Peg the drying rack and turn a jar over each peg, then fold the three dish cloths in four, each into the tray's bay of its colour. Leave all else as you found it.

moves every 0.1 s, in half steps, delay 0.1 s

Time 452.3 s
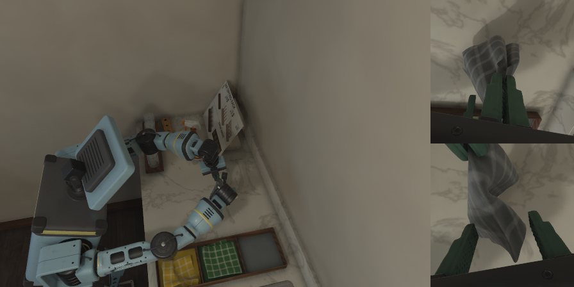C546 R513810471496584555597491522062e457779392 L507797486518598506596481521004e428761513

hold
R500500500500500500487
hold
hold
hold
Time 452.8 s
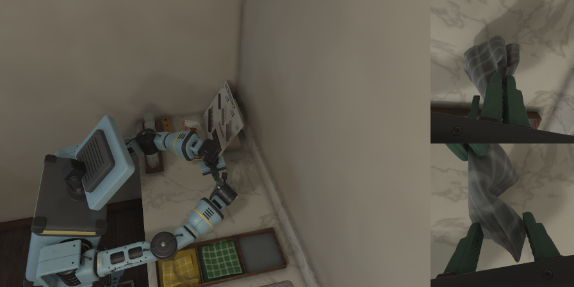C546 R513810471496584555597491522049e457779392 L507797486518598506596481521004e428761513

R500500500500500500488
hold
hold
hold
hold
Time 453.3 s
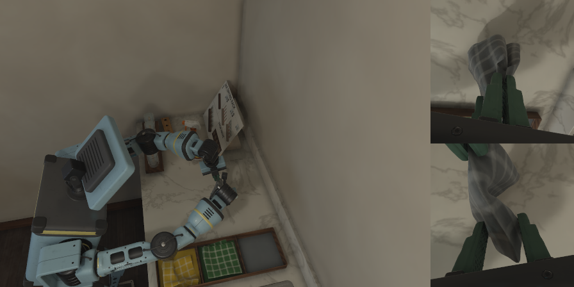C546 R513810471496584555597491522037e457779392 L507797486518598506596481521004e428761513

hold
R499500502
hold
hold
hold
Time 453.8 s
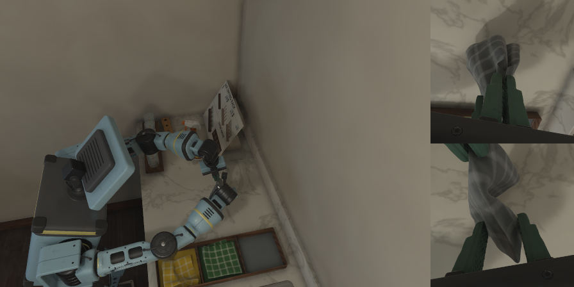C546 R513810471496584555597491522037e457779392 L507797486518598506596481521004e428761513

hold
hold
hold
hold
hold
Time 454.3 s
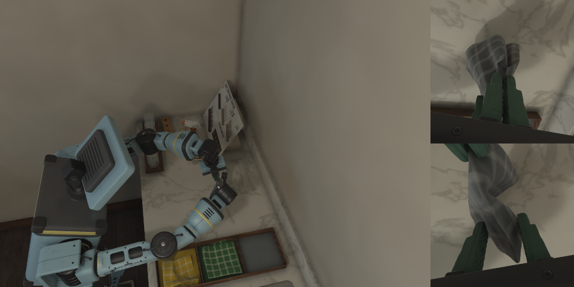C546 R513810471496584555597491522037e457779392 L507797486518598506596481521004e428761513

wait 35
R500500500500500500490
R500500500500500500490
R502498501500500500490
hold
hold
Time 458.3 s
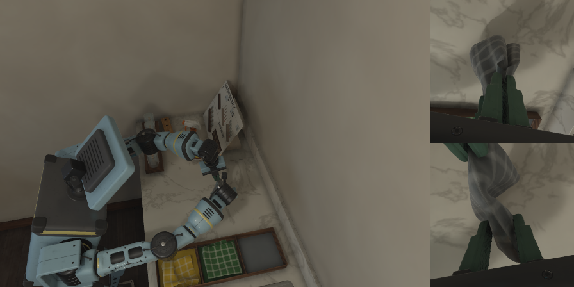C546 R513810471496584555597491522023e457778393 L507797486518598506596481521004e428761513

hold
R500500500500500500489
hold
hold
hold
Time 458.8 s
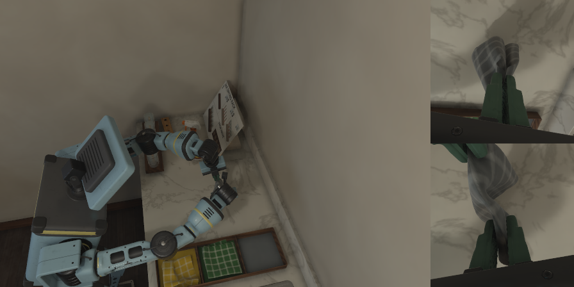C546 R513810471496584555597491522013e457778393 L507797486518598506596481521004e428761513

R500502500500500500487
hold
R502500501
hold
hold
